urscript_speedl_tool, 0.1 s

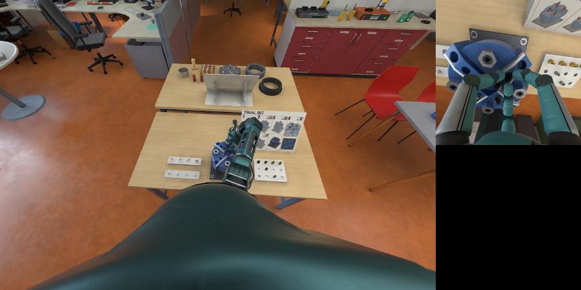R 103 755 460, 0 100 0, 90 0 -44, 18, tips 0 -17 152, 16 9 152, -15 9 152. Camera 960, 0 85 53, 100 0 0

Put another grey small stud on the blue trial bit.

speedl(in_tool([-0.001, 0.000, -0.030, 0.00, 0.00, 0.00]), a=5)
rq_move(223)
set_thumb([0.000, -0.013, 0.001])
set_index([0.000, 0.000, 0.000])
set_middle([0.000, 0.000, 0.000])
